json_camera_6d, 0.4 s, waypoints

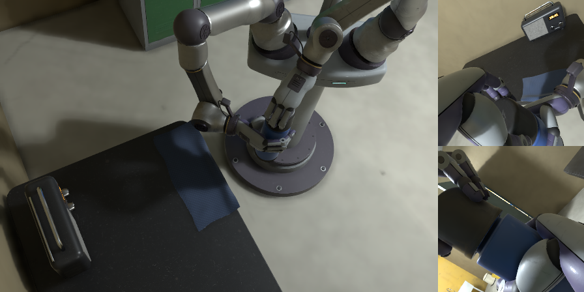R 202 -57 1421, 95 -30 12, 32 85 -41, 33, tips 16 23 135, 25 77 136, 6 66 135, -14 72 132. L 164 -97 1330, -9 45 89, 55 -72 42, 60, tips 21 -15 137, 26 -88 138, 6 -94 138, -15 -89 134. Camera 2137, 7 -45 -89
{"right": {"position": [0.202, -0.057, 1.421], "rotation": [-0.019, -0.427, -0.904, 0.319, 0.854, -0.410], "gripper": 0.033, "thumb": [0.016, 0.023, 0.135], "index": [0.025, 0.077, 0.136], "middle": [0.006, 0.066, 0.135], "ring": [-0.014, 0.072, 0.132]}, "left": {"position": [0.164, -0.097, 1.330], "rotation": [-0.828, -0.529, 0.186, 0.555, -0.720, 0.417], "gripper": 0.060, "thumb": [0.021, -0.015, 0.137], "index": [0.026, -0.088, 0.138], "middle": [0.006, -0.094, 0.138], "ring": [-0.015, -0.089, 0.134]}}

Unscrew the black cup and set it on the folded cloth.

{"right": {"position": [0.201, -0.057, 1.420], "rotation": [-0.022, -0.430, -0.902, 0.314, 0.854, -0.415], "gripper": 0.017, "thumb": [0.017, 0.053, 0.128], "index": [0.025, 0.064, 0.133], "middle": [0.005, 0.061, 0.133], "ring": [-0.014, 0.068, 0.131]}, "left": {"position": [0.162, -0.088, 1.325], "rotation": [-0.986, 0.097, -0.138, -0.149, -0.881, 0.448], "gripper": 0.045, "thumb": [0.018, -0.055, 0.126], "index": [0.024, -0.061, 0.132], "middle": [0.005, -0.080, 0.136], "ring": [-0.015, -0.082, 0.133]}}
